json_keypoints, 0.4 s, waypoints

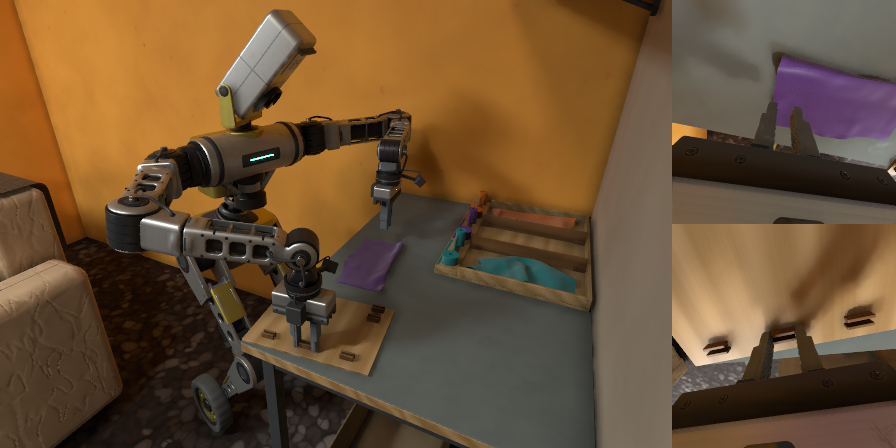R 501 -195 761, 0 0 -100, 91 41 0, 28. L 335 247 811, 2 -5 -100, 38 -92 5, 18. Base. Camera 992 -586 1321, -65 63 -44, 70 72 -1
{"right": {"points": [500.6, -194.9, 880.6, 479.0, -205.3, 760.6, 522.5, -185.4, 760.5]}, "left": {"points": [332.5, 252.4, 930.4, 341.8, 229.5, 811.5, 327.5, 264.4, 809.7]}, "base": [0.0, 0.0, 0.000]}

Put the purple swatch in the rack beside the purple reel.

{"right": {"points": [511.6, -177.8, 881.9, 492.3, -185.8, 761.9, 531.2, -171.0, 761.9]}, "left": {"points": [332.7, 252.6, 930.3, 341.9, 229.7, 811.3, 327.7, 264.6, 809.5]}}
